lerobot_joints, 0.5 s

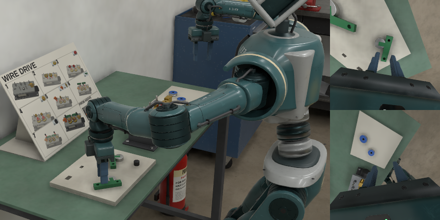R joints 106 73 -94 115 -80 99 -87, 387 -332 186, 0 0 -100, -77 -64 0, 45. L joints 92 75 -105 106 -93 77 74, 409 390 38, 0 0 -100, -68 73 0, 30. Torso joints 405. Base. Camera -234 1415 791, 37 -83 -41, -91 -42 3
{"right_j1.pos": 106.3, "right_j2.pos": 72.8, "right_j3.pos": -93.6, "right_j4.pos": 115.1, "right_j5.pos": -80.3, "right_j6.pos": 98.7, "right_j7.pos": -86.9, "right_grip.pos": 40, "left_j1.pos": 92.1, "left_j2.pos": 75.1, "left_j3.pos": -105.2, "left_j4.pos": 105.8, "left_j5.pos": -92.9, "left_j6.pos": 77.2, "left_j7.pos": 73.9, "left_grip.pos": 27, "t1.pos": 405.3, "forward.pos": 0.0, "left.pos": 0.0, "turn_left.pos": 0.0}

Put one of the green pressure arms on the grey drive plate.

{"right_j1.pos": 106.3, "right_j2.pos": 72.9, "right_j3.pos": -93.6, "right_j4.pos": 115.1, "right_j5.pos": -80.3, "right_j6.pos": 98.7, "right_j7.pos": -86.9, "right_grip.pos": 40, "left_j1.pos": 89.1, "left_j2.pos": 74.2, "left_j3.pos": -106.1, "left_j4.pos": 104.5, "left_j5.pos": -94.5, "left_j6.pos": 73.6, "left_j7.pos": 73.8, "left_grip.pos": 27, "t1.pos": 405.3, "forward.pos": 0.0, "left.pos": 0.0, "turn_left.pos": 0.0}
